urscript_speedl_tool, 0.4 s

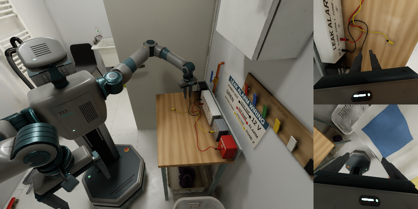R -267 499 171, 0 100 0, -76 0 -65, 128. L 186 738 911, 5 99 9, -97 7 -24, 28. Base. Camera 848, -5 66 75, 100 8 0

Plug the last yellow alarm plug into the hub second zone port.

speedl(in_tool([0.000, 0.000, 0.000, 0.00, 0.00, 0.00]), a=5) # right
rq_move(0) # right
speedl(in_tool([0.005, 0.051, 0.003, -0.08, -0.02, 0.70]), a=5) # left
rq_move(200) # left
set_base([0.000, 0.000, 0.000])
